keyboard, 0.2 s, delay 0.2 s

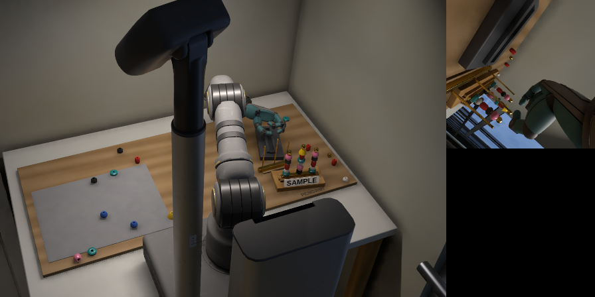R 195 1034 1218, 37 9 -92, 93 1 38, 6, tips 15 26 90, 15 53 91, 5 37 62. Base. Camera 1160, 3 67 74, 100 -5 0

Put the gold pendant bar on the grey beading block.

-
